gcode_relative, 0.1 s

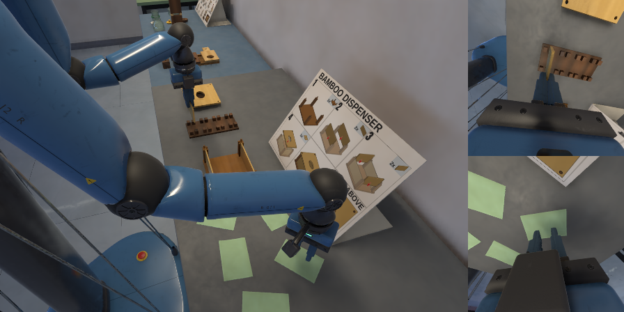R 524 -301 50, 0 0 -100, 63 -78 0, 22. L 404 282 129, 0 0 -100, 100 -2 0, 4. Base. Camera 262 -542 657, 25 68 -69, 94 -35 0

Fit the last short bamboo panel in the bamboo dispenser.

T2 G91 G1 X2.4 Y-7.9 Z3.8 A0.1 B0.0 C3.7 S0.0
